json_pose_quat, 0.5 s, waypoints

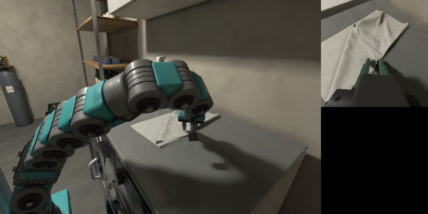R 611 -189 873, 47 45 -76, 69 -72 0, 26. Camera 233 -537 1155, 53 77 -37, 83 -56 2
{"arm": {"position": [0.611, -0.189, 0.873], "rotation": [0.129, -0.870, -0.352, -0.320], "gripper": 0.026}}

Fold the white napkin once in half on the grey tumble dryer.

{"arm": {"rotation": [0.129, -0.870, -0.351, -0.320], "gripper": 0.020}}
